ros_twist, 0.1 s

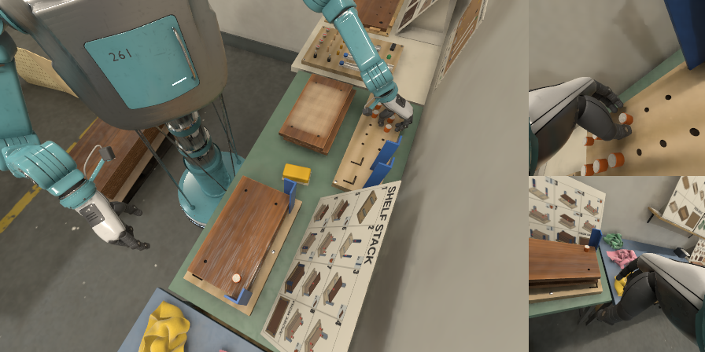R 433 -163 221, -1 25 -97, 100 -1 -1, 47, tips 16 4 125, 16 89 125, 6 44 74. L 365 631 56, -9 5 -99, -63 -77 1, 36, tips 15 -21 125, 24 -72 126, 6 -72 126. Base. Camera 719 62 808, -43 13 -89, 41 91 -6

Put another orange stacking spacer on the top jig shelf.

right_twist: {linear: {x: 0.000, y: 0.000, z: 0.000}, angular: {x: 0.00, y: 0.00, z: 0.00}}
right_gripper: {position: 0.047}
right_thumb: {thumb_x: 0.000, thumb_y: 0.000, thumb_z: 0.000}
right_index: {index_x: 0.000, index_y: 0.000, index_z: 0.000}
right_middle: {middle_x: 0.000, middle_y: 0.000, middle_z: 0.000}
left_twist: {linear: {x: 0.001, y: -0.003, z: -0.045}, angular: {x: 0.00, y: 0.00, z: 0.00}}
left_gripper: {position: 0.036}
left_thumb: {thumb_x: 0.000, thumb_y: 0.000, thumb_z: 0.000}
left_index: {index_x: 0.000, index_y: 0.000, index_z: 0.000}
left_middle: {middle_x: 0.000, middle_y: 0.000, middle_z: 0.000}
cmd_vel: {linear: {x: 0.000, y: 0.000}, angular: {z: 0.00}}
